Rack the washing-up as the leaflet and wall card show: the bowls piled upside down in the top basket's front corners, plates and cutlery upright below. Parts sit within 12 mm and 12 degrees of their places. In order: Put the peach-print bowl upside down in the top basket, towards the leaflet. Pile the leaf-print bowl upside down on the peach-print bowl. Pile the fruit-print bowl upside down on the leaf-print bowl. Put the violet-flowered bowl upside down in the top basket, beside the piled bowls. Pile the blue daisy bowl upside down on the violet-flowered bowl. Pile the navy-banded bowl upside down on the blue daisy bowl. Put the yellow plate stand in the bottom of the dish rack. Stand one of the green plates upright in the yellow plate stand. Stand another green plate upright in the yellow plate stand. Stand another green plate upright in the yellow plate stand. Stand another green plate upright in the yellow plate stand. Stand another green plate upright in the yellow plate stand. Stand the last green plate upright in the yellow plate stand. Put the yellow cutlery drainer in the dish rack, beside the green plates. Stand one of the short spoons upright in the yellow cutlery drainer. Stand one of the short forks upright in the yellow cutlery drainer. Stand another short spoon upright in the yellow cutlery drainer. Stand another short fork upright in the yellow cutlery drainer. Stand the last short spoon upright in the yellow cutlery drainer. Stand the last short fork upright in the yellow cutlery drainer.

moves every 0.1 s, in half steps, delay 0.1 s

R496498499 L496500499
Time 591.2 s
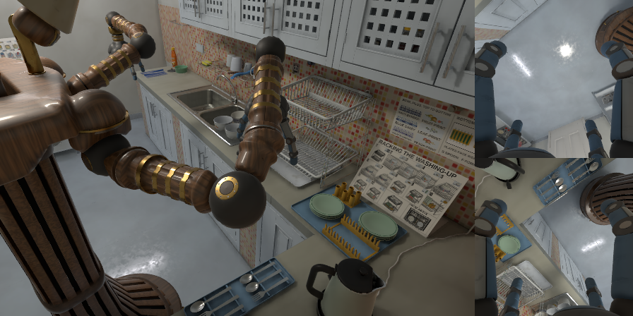C533 R520617443500600500430500571195t500390679i609500679m500609679r391500679e498593353 L336624666500600500570500429196t500610679i610500679m500390679r390500679e394569581

hold
L497500499
L500502500501498497500
L500504500501498496500
L500506500500498494500
L502508499500496494500
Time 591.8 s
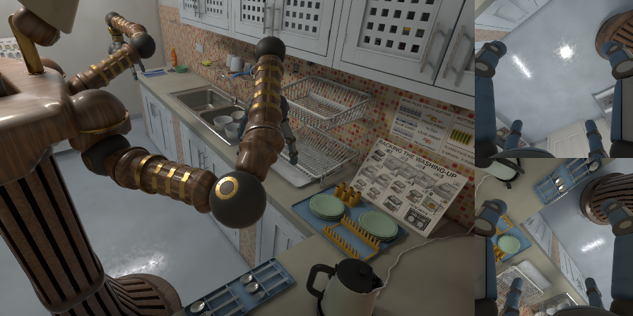C533 R520617443500600500430500571195t500390679i609500679m500609679r391500679e498593353 L337625666502600500571498430196t500610679i610500679m500390679r390500679e393569582

L502510499502494493500
L504510499501494491500
L506512498500494489500
L508514499500494489500
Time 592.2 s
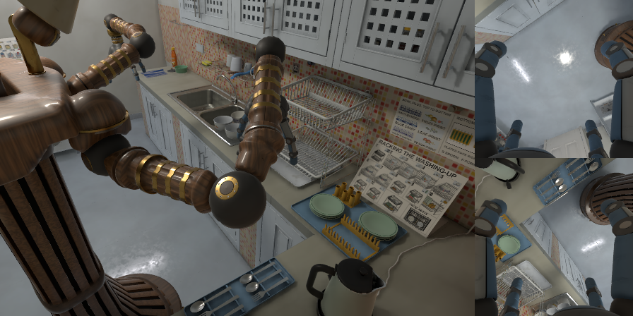C533 R520617443500600500430500571195t500390679i609500679m500609679r391500679e498593353 L339628666509600501574494433196t500610679i610500679m500390679r390500679e393569582

L508514499502492487500
L508514499501492485500
L510516498501490485500e498506505
L513516500501490485500e499508504
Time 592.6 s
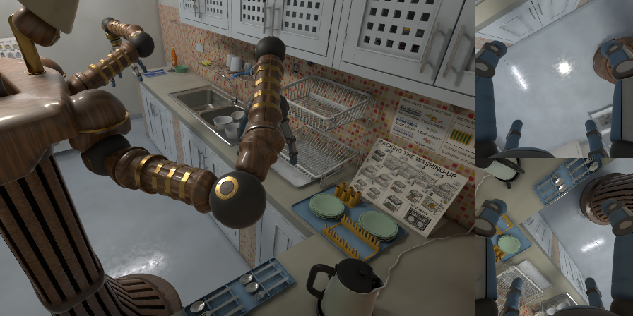C533 R520617443500600500430500571195t500390679i609500679m500609679r391500679e498593353 L342631666519598503578487438196t500610679i610500679m500390679r390500679e392569582

L515516499502490482500e498506505
L515516499501488480500
L515516499501486480500
L515514499501486478500
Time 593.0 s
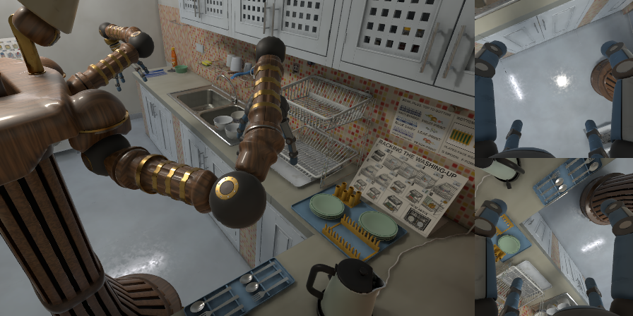C533 R520617443500600500430500571195t500390679i609500679m500609679r391500679e498593353 L347635666532595506581476446196t500610679i610500679m500390679r390500679e391568583

L517512500500486477500e494502506
L517512500500484477500e496504506
L517512500500482477500e495502504
L515510501501482474500e492502507
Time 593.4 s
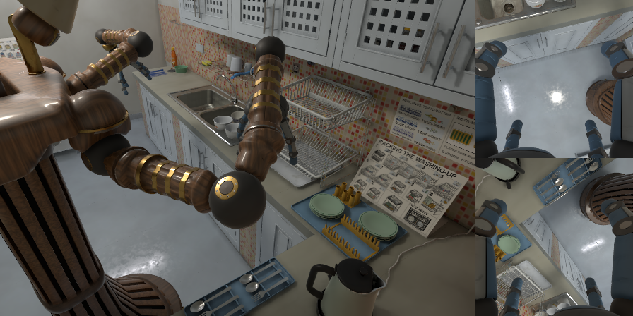C533 R520617443500600500430500571195t500390679i609500679m500609679r391500679e498593353 L352638667547588511581462456196t500610679i610500679m500390679r390500679e390568584

L515508501501482472500e492500507
L515508501501482472500e494500506
L514506503501480472500e493500505
L514504503500480470500e493500505
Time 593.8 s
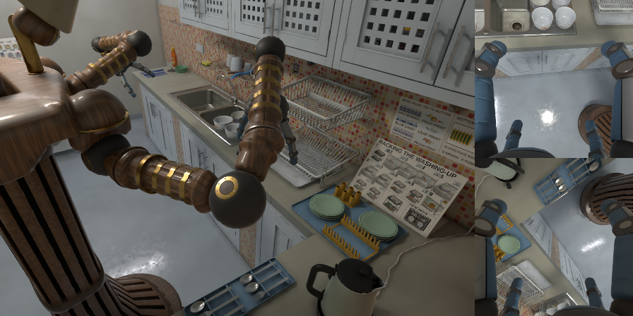C533 R520617443500600500430500571195t500390679i609500679m500609679r391500679e498593353 L357639668562576520577445468196t500610679i610500679m500390679r390500679e388568585

L511502502500480470500e494502506
L509500501500478470500e494502506
L505498502499476468500e493500505
L503496503498476467500
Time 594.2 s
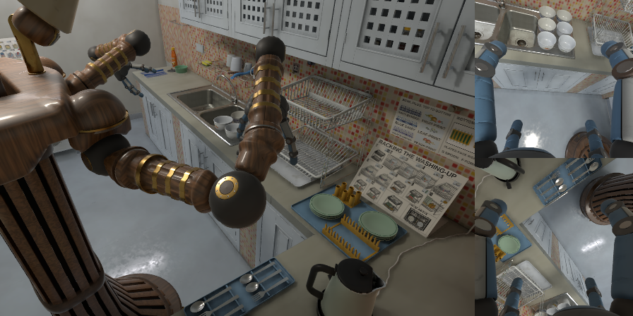C533 R520617443500600500430500571195t500390679i609500679m500609679r391500679e498593353 L360638669574560531567428481196t500610679i610500679m500390679r390500679e387567586

L501494502498478467500e492500507
L496492501499476468500e496504506
L492494503499476468500e497500503
L490490502498476467500e493500505
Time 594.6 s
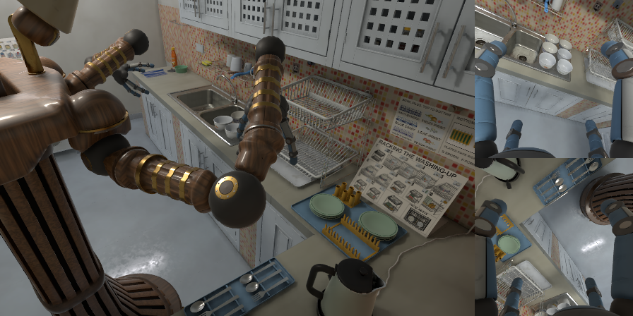C533 R520617443500600500430500571195t500390679i609500679m500609679r391500679e498593353 L360636670579541545549413493196t500610679i610500679m500390679r390500679e385566587

L487492498498474467500e493502505
L484494497498474467500e497502503
L482494498499474468500e499504503
L482498498500474470500e503506501
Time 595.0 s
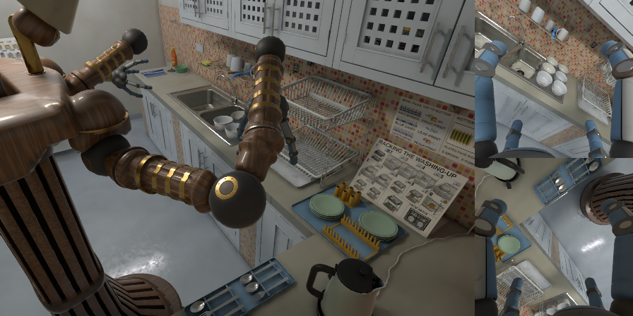C533 R520617443500600500430500571195t500390679i609500679m500609679r391500679e498593353 L358634670577522560526403502196t500610679i610500679m500390679r390500679e383566588

L482502498499474473500e506508500
L483508500497474474500e512512498
L485514501497474475500e519520495
L489520500497474480500e526520489
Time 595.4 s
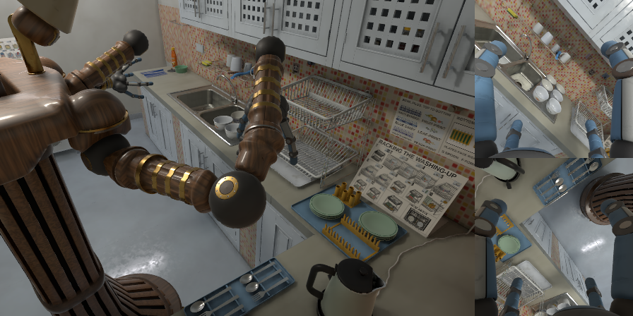C533 R520617443500600500430500571195t500390679i609500679m500609679r391500679e498593353 L354635671566508575505400507196t500610679i610500679m500390679r390500679e385569588

L494524500496476482500e533528486
L497530503496476484500e544532480
L501538504495474487500e550538473
L506542504493474488500e559544464
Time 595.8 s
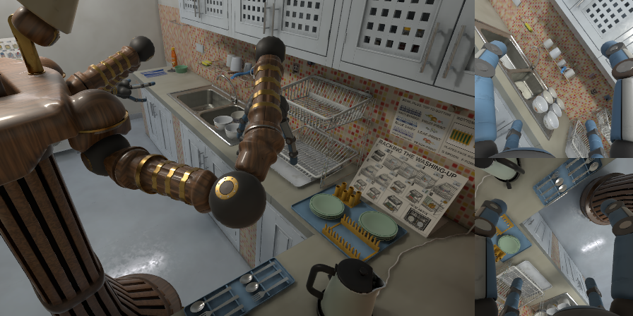C533 R520617443500600500430500571195t500390679i609500679m500609679r391500679e498593353 L353642672552504585491401510196t500610679i610500679m500390679r390500679e394576584

L508546504494474489500e563550458
L511548500495474491500e565556451
L508544499497474491500e567560444
L503540497499474492500e567566437
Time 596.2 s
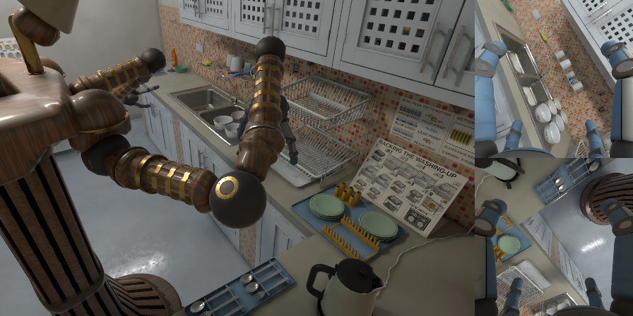C533 R520617443500600500430500571195t500390679i609500679m500609679r391500679e498593353 L355652672535504593481402512196t500610679i610500679m500390679r390500679e407588575

L494536494502472493500e562568435
L481526494505472496500e552568438
L463512497510474503500e542574446
Re504502505 L446492503513474512500e530576455
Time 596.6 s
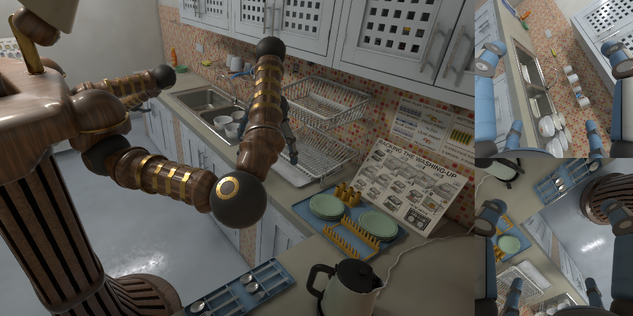C533 R520617443500600500430500571195t500390679i609500679m500609679r391500679e498593353 L350657671517500599477403504196t500610679i610500679m500390679r390500679e418604563

L433474508518474521500e518574468
L421456512522476530500e508572482
L413436517523476539500e495570498
L411422518523478547500e488572507
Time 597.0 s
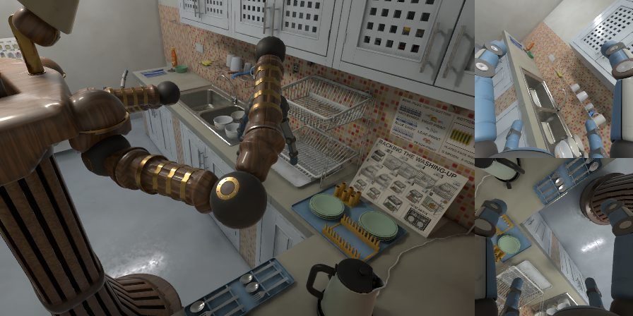C533 R520617443500600500430500571195t500390679i609500679m500609679r391500679e498593353 L333647674500487599500401487196t500610679i610500679m500390679r390500679e419620560

L413412517522478554500e478574515
L416404514523476558500e471570521
L425400510524476559500e466570523
L436398506522476560500
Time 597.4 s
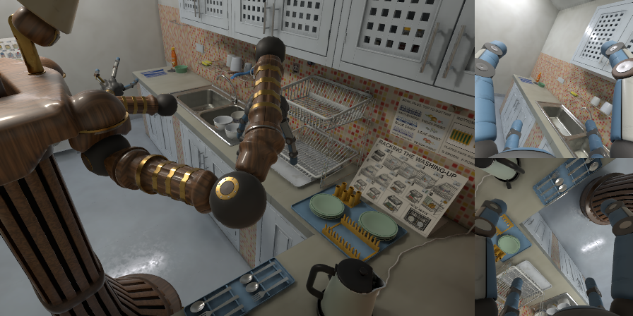C533 R520617443500600500430500571195t500390679i609500679m500609679r391500679e498593353 L315626677494470595544414475196t500610679i610500679m500390679r390500679e412635565

L449398501520478561500
L461400497520478561500
L475404496520478561500
L488410496520478561500e451572511
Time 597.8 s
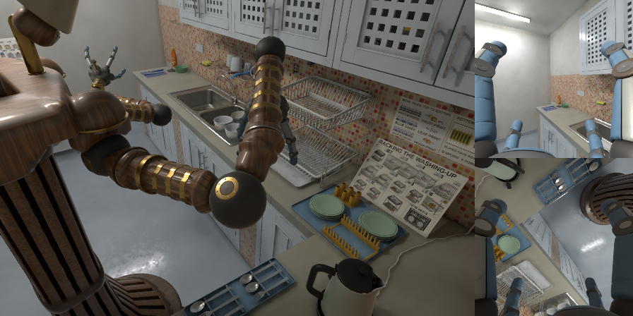C533 R520617443500600500430500571195t500390679i609500679m500609679r391500679e498593353 L307603676496454589581447476196t500610679i610500679m500390679r390500679e402650570

L500416494520478561500e449576506
L512424491519480559500e446570505
L523432492520480556500e447568500
L533442492520482556500e444566499
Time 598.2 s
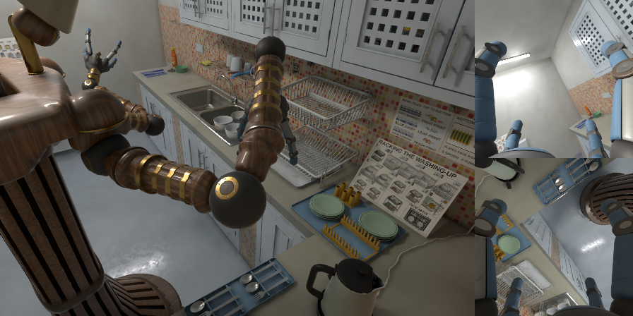C533 R520617443500600500430500571195t500390679i609500679m500609679r391500679e498593353 L310585674506443582599491487196t500610679i610500679m500390679r390500679e390665572

L542452491519482557500e444566497
L550460492520484555500e442564491
L559470493519486553500e438562488
L568482494518490551500e436560487
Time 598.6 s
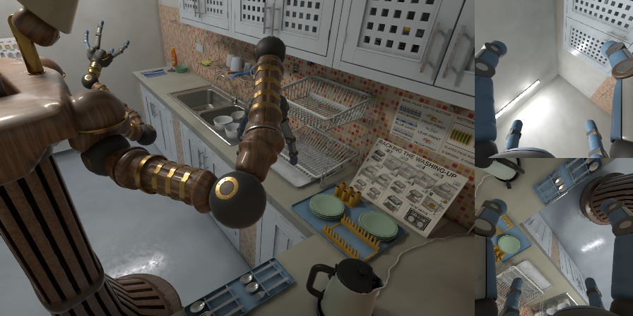C533 R520617443500600500430500571195t500390679i609500679m500609679r391500679e498593353 L323576672521438575594533501196t500610679i610500679m500390679r390500679e378678571

L577492495516496550500e435556490
L582502498512504545500e431550493
L583512500507514538500e431540497
L575520502499522528500e434528505
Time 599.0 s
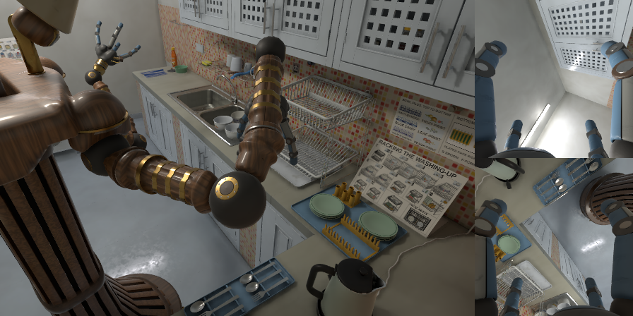C533 R520617443500600500430500571195t500390679i609500679m500609679r391500679e498593353 L342576671543442569579562503196t500610679i610500679m500390679r390500679e363689569

L566524506490528521500e438518512
L556528507480530516500e443508519
L547530506474532511500e448502521
L540534505471530508500e449500523
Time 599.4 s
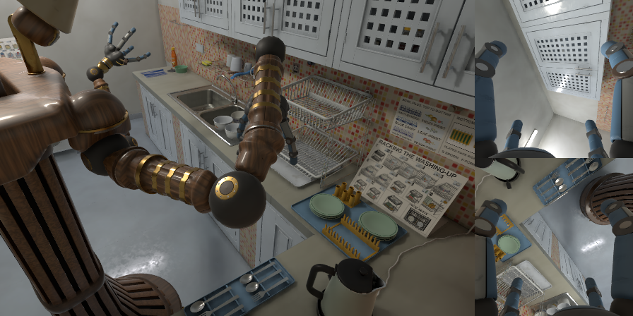C533 R520617443500600500430500571195t500390679i609500679m500609679r391500679e498593353 L356582672563456564570569479196t500610679i610500679m500390679r390500679e351691572

L534536505467528510500e451496524
L529536504465524510500e451492524
L527534503468520512500e451490524
L524532502469516513500e451490524
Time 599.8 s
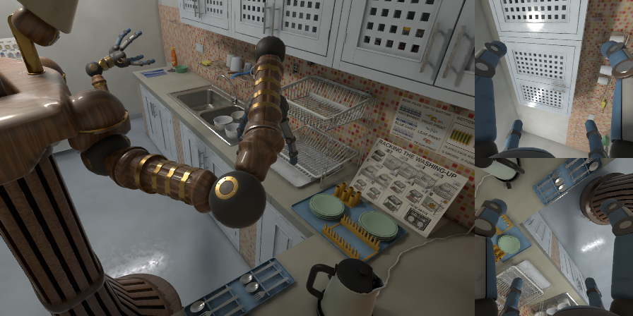C533 R520617443500600500430500571195t500390679i609500679m500609679r391500679e498594353 L364590672577476559559564450196t500610679i610500679m500390679r390500679e340691576

L523526500471512515500e452486526
L523520498476508517500e452484526
L520514497479504518500e454480525
L520508497483502519500e456478525
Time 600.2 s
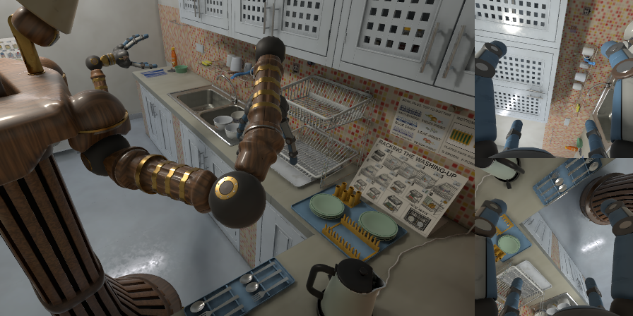C533 R520617444500600500430500571195t500390679i609500679m500609679r391500679e498593353 L370596672582496557548559435196t500610679i610500679m500390679r390500679e330688582

L520506497489498521500e456478525
L518510496491496522500e455478523
L515510495490496521500e457478522
L512514498490496521500e458478519
